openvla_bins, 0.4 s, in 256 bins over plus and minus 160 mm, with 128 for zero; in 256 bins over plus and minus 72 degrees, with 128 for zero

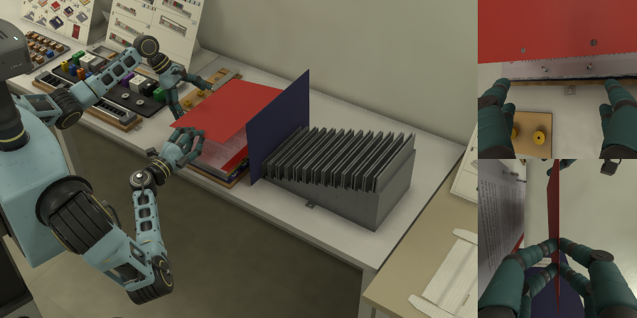R -119 -71 1696, 60 -64 47, -26 -72 -64, 0, tips 18 -5 129, 19 6 130, -19 5 131, -19 -5 130. L -145 -180 1876, 58 69 43, -58 72 -38, 112, tips 19 66 131, 19 -66 131, -19 -66 131, -19 66 131. Base. Camera 1211, -7 -74 -67

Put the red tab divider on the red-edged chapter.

128 146 144 134 121 133 0 128 128 128 128 128 128 128 128 128 128 128 128 128 128 128 128 128 128 255 128 128 128 128 128 128 128 128 128 128 128 128 128 128 128
